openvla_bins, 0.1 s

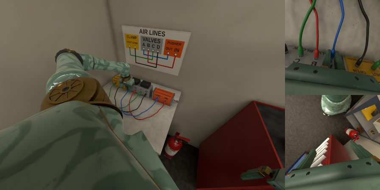R 362 297 268, 0 71 70, -52 -60 61, 110. L -113 -42 782, 5 64 77, -89 -33 33, 13. Base. Head 59 45. Camera 576, 0 -71 -70

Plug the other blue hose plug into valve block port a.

128 128 128 128 128 128 255 129 127 130 128 128 128 1 128 128 128 128 128
